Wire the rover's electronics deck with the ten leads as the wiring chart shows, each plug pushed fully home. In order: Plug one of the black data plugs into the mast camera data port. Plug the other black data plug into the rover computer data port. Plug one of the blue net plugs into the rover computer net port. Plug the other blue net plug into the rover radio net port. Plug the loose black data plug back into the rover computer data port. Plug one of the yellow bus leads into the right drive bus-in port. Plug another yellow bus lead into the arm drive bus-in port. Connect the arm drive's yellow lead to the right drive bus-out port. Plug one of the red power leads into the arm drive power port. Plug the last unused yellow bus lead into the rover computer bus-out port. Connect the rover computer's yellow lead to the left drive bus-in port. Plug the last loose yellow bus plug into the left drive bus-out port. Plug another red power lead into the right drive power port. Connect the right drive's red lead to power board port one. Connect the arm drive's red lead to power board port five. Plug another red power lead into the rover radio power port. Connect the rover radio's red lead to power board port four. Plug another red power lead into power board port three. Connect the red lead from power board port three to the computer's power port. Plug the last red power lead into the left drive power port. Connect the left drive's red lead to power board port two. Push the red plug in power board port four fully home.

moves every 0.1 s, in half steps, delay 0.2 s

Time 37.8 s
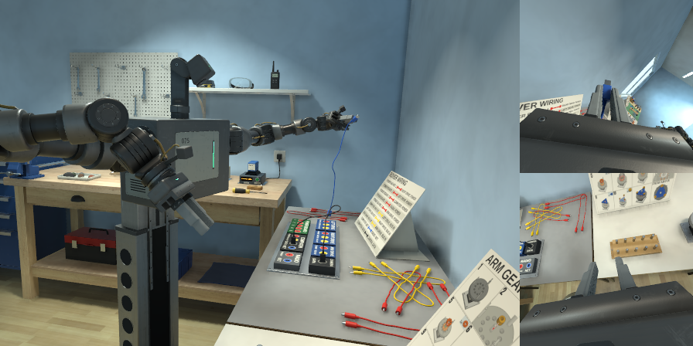C509 R475562430570571491488500401033e368517418 L603506657541486410416455469014e506530704

L356516433505560510500
L358518433507560511500
L359524430511562512500
L364532429514560513500
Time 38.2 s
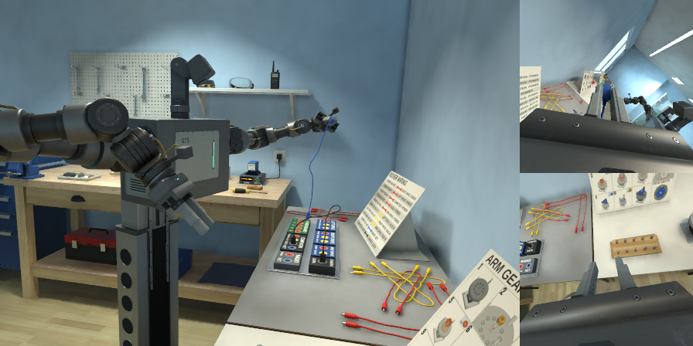C509 R475562430570571491488500401033e368517418 L576508644505489401414449501014e499535706

L380534432518554515500
L402536440522546516500
L435528456519534513500
L463520472512520508500
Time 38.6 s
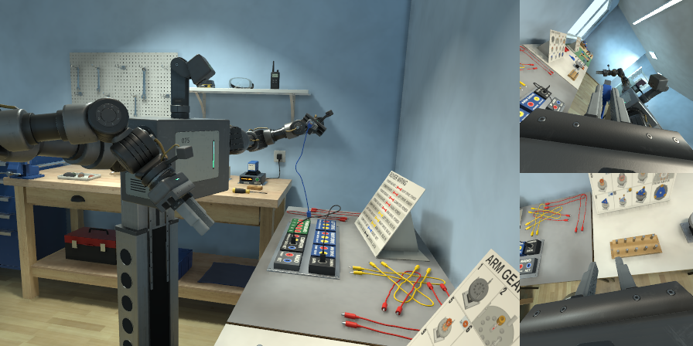C509 R475562430570571491487500401033e368516418 L551513631470496405424440526014e497537707

L484510486505510504500
hold
hold
hold
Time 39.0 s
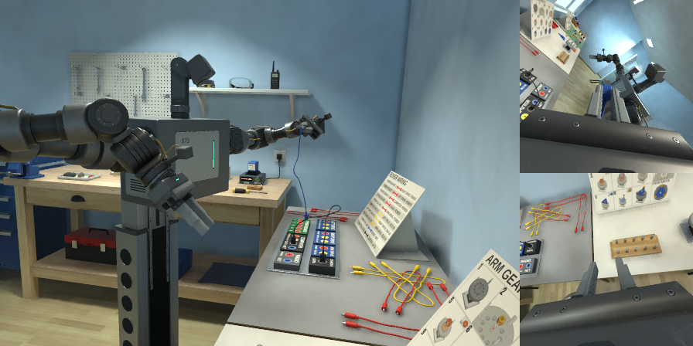C509 R475562430570571491488500401033e368517418 L545517626458501409431435531014e499535706

hold
hold
hold
hold
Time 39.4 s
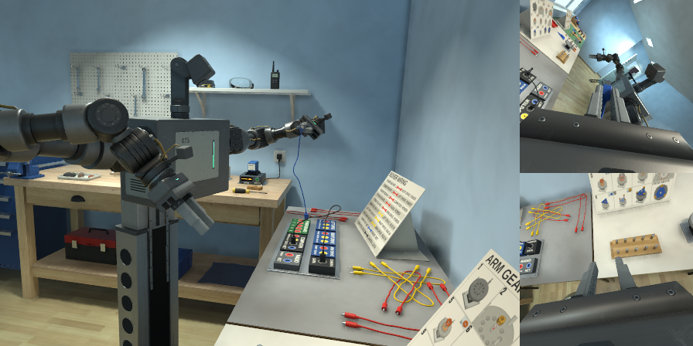C509 R475562430570571491488500401033e368517418 L545517626458501409431435531014e499535706

hold
hold
hold
hold
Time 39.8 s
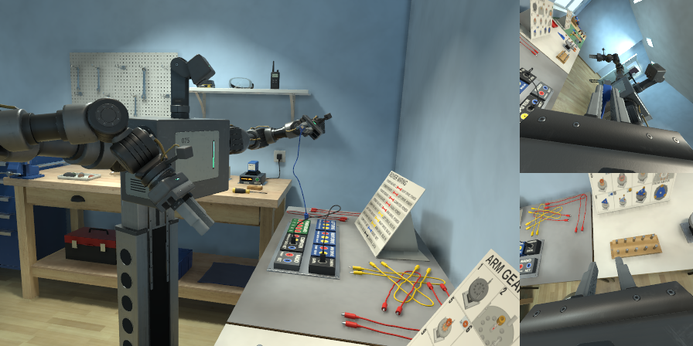C509 R475562430570571491488500401033e368517418 L545517626458501409431435531014e499535706

hold
L501504498
L503508497
L507518498
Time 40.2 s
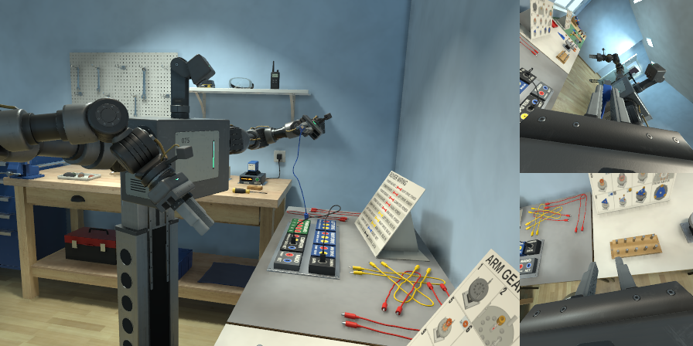C509 R475562430570571491488500401033e368517418 L545517626458501409431435531014e499535706

L509526499
L509530499
L507530498
L507530498
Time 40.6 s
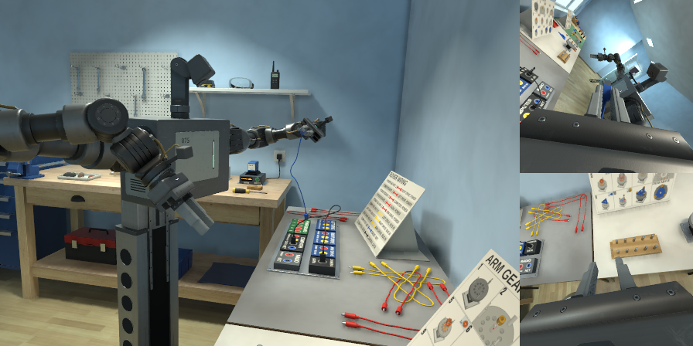C509 R475562430570571491488500401033e368517418 L546521626458501409431434531014e499534706

L506528494502500501500
L507522481503502503500
L509514463504506506500
L510514429509514510500
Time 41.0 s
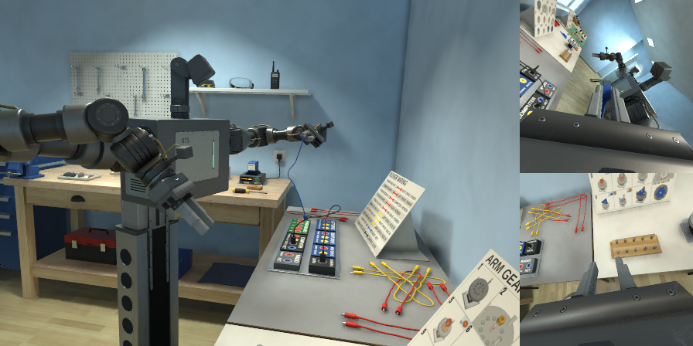C509 R475562430570571491488500401033e368517418 L547526625458501409431434531014e499533706

L512516398514520513500
L505522370519524517500
L497526357524526517500
L479530353531528515500
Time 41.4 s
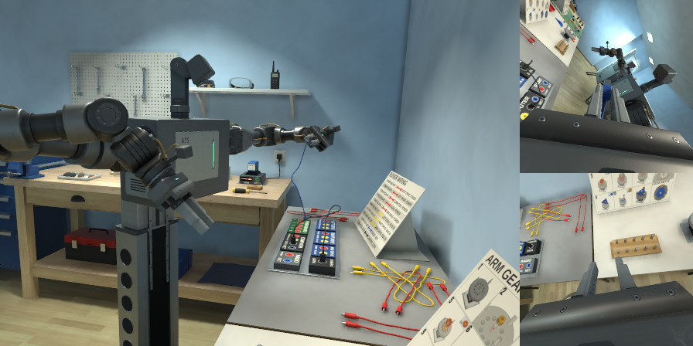C509 R475562430570571491487499401033e368516418 L549529610449504414439427533014e510531702

L466532355536530513500e624488401
L452542365540530508500e613482393
L440552373542530500500
L426564383549532494500
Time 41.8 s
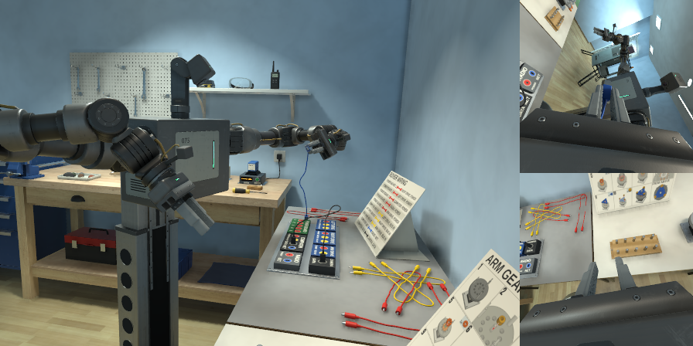C509 R475562430570571491487499401033e368516418 L545535583432514428453416527014e534530687

L417570393553534487500
L403578409561540477500
L398584428564542467500e563420312
L401598461570546452500
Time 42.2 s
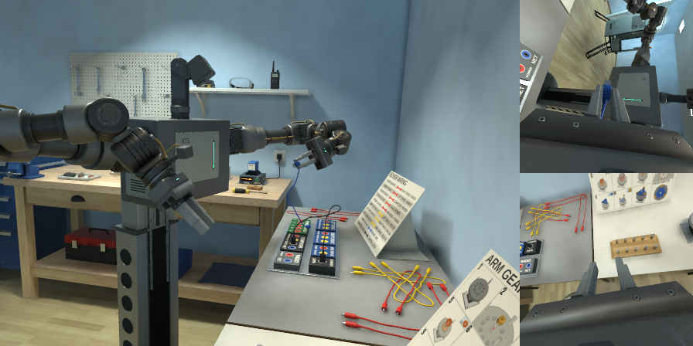C509 R475562430570571491487499401033e368517418 L531547561420537452454412509014e554524662

L415608494570550440500
L451612525567552430500
L485610543561554422500e459408284
L522608552554554419500e433416292
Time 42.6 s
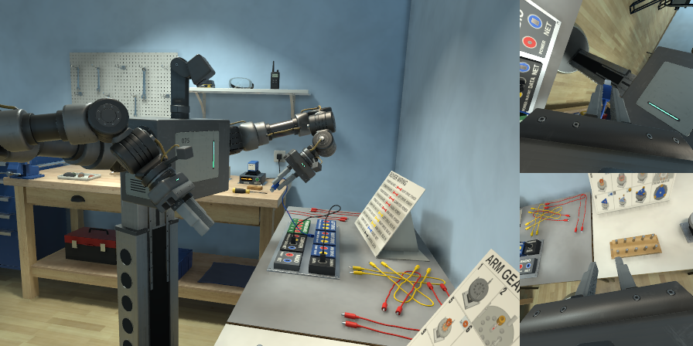C509 R475562429570571491487500401033e368516418 L514567555430572502428431491014e563508625

L547606553547556419500e411432293
L562608541537550430500e417482314
L560612527527542442500e435538342
L543614515515526463500e465578388
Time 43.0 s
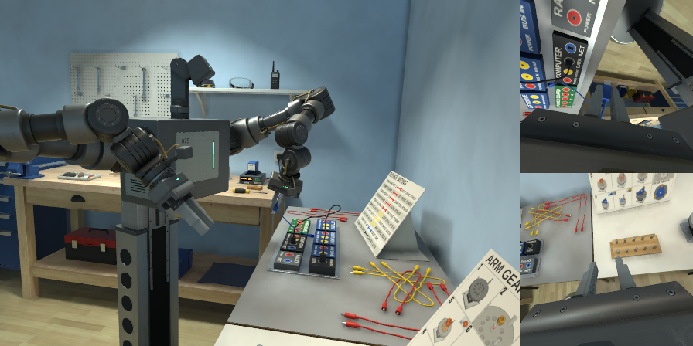C509 R475562429570571491487500401033e368517418 L518588564482586547403477505014e553493585

L526612509507516479500
L518586504501506492500
L515558499
L528528493498500499500
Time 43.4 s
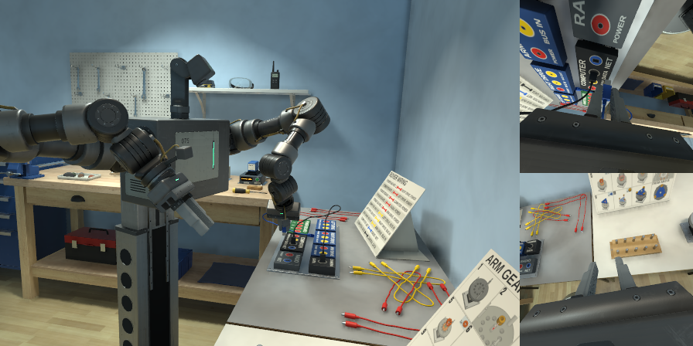C509 R475562429570571491487500401033e368517418 L526608567511581557402499520014e544503561

L537512492
L534504493
L523502495
hold
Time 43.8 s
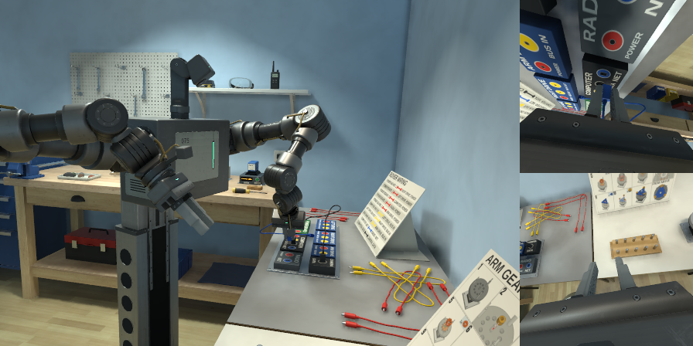C509 R475562429570571491488500401033e368517418 L532614566511582557402500520014e545510560

L503500499
hold
hold
hold
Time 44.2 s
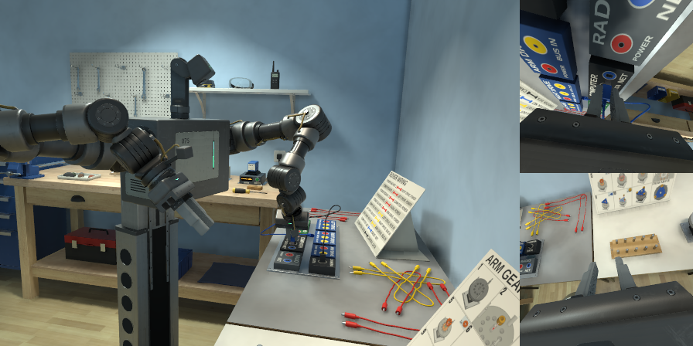C509 R475562429570571491487500401033e368517418 L534614565512582556402500520014e546510560

L500502500
L497506501
L496510501
L496512501
L498514499
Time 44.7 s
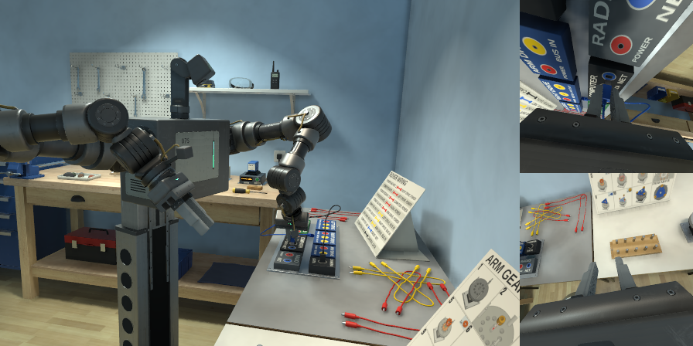C509 R475562430570571491488500401033e368517418 L534614565511582556402500520014e546510560

L500514500
L500514500
L500512500
L501514498498500499500
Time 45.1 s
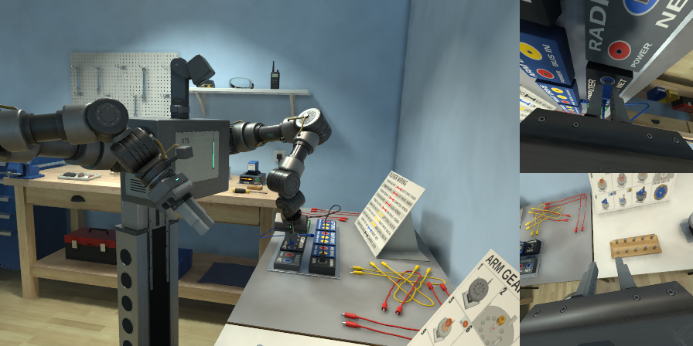C509 R475562429570571491488500401033e368517418 L533617565511582557402500520014e546513559

L498514499
L498516499
L499518497
L499522497
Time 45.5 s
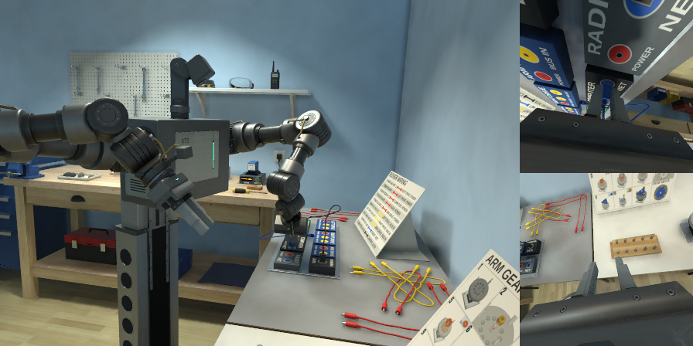C509 R475562430570571491488500401033e368517418 L533619566512581557402500520014e546515559

L499522497
L500500500500500500500
L500500500497500501500
hold
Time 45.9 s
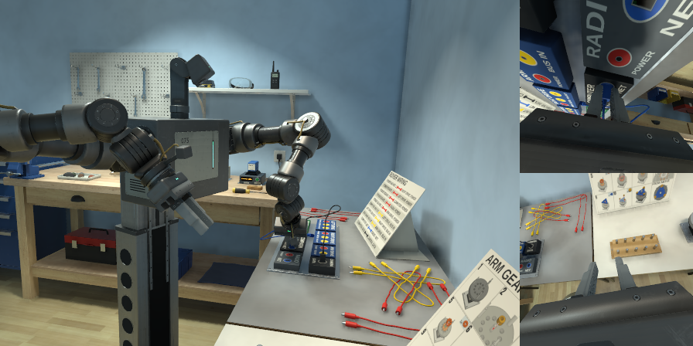C509 R475562430570571491488500401033e368517418 L533620566513581558402501520014e545516558

hold
hold
hold
L499502497499500502515
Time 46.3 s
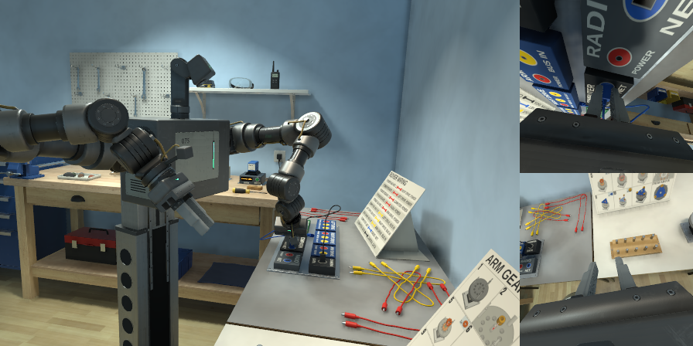C509 R475562430570571491488500401033e368517418 L533620566512581557402500520014e546516559

L499502497497500501513
hold
hold
L498498499
L498490495
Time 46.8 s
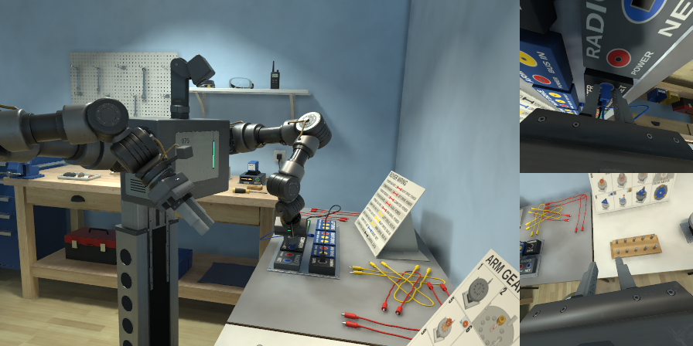C509 R475562430570571491488500401033e368517418 L533620565512582556402500520028e546516559

L498480489
L495460473
L491440459
L489430454e466438482
